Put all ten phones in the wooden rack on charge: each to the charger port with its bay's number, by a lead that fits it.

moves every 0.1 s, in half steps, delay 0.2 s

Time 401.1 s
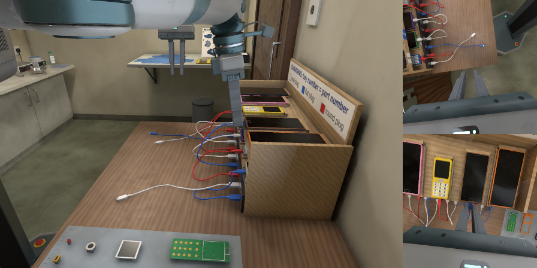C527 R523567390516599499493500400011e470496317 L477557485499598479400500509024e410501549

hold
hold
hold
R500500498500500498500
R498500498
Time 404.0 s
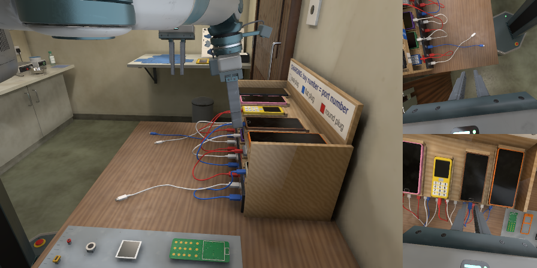C527 R523567390518598499493500400023e470495315 L477557485499598479400500509024e410501549

R476458498500502500500
R464454493500512500497
R457468489500524500500
R449484484500536500500
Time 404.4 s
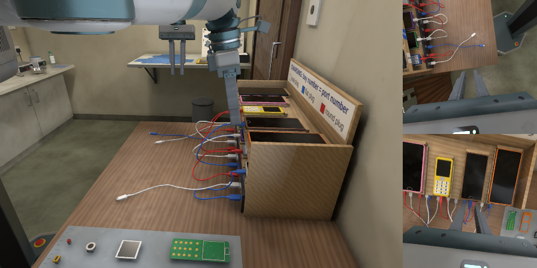C527 R521563390518598499492500400026e470494315 L477557485498598479400500509024e410501549

R445494480500542500500
R446498476500546500500
R444498474500548502500
R444498472500550502500
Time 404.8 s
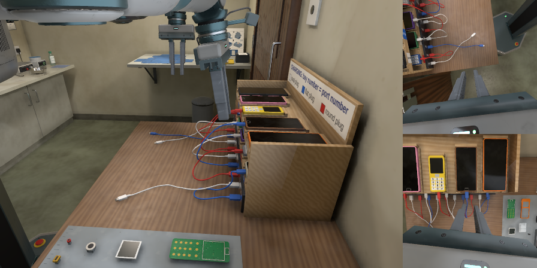C527 R513561387518598496474500403024e469492312 L477557485499598479400500509024e410501549

R444498472500550502500
R446498472500550500500
R448498472500550500500
R448498476500550500500
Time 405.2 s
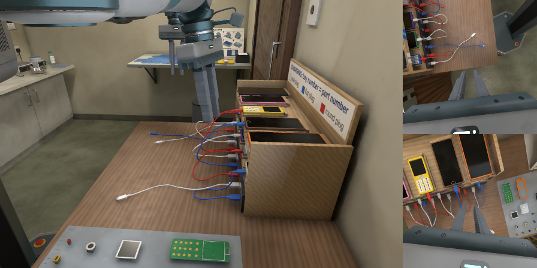C527 R505561383515598491450500414024e468492309 L477557485499598479400500509024e410501549

R448500478500548502500
R448502478500548502500
R448504478500548500500
R447508480500550500500
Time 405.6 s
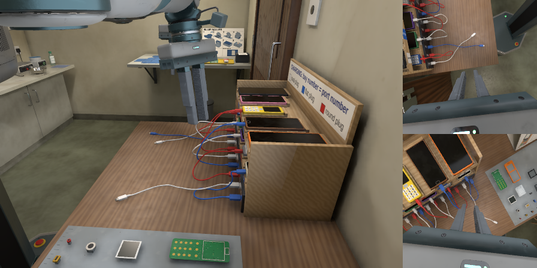C527 R497561380513598488429500430024e466493306 L477557485499598479400500509024e410501549

R445510482500550500500
R447514484500550502500e498506494
R451516484500550502500
R453518484500548500500
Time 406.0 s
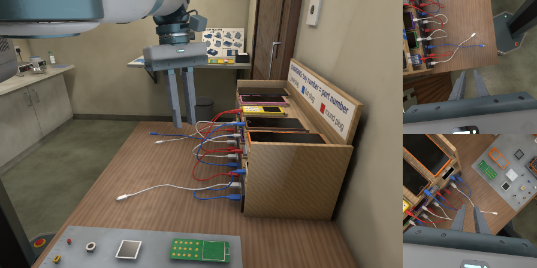C527 R489562377509598485413501451024e466494304 L477557485499598479400500509024e410501549

R453522482500548500500
R453524482500548500500
R455528485500550500500
R455530487500550500500
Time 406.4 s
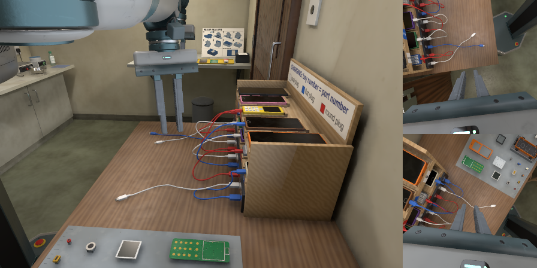C527 R482565375505598483403500476024e465495302 L477557485498598479400500509024e410501549

R455532487500550500500
R455534489500550500500
R455534489500548500500
R455538489500548500500
